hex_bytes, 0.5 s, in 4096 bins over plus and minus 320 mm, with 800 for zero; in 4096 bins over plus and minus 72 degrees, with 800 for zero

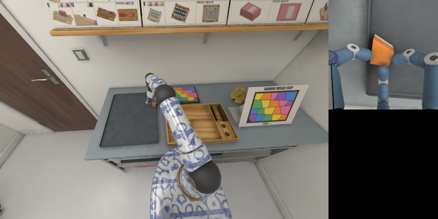R -94 718 627, 0 100 0, -95 0 30, 26, tips 0 -29 133, 16 15 132, -10 6 128. Base. Camera 745, 0 79 61, 100 0 0

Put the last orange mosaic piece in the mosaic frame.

7F98037A0800800800EE58008008008067E97F7800800800800800800
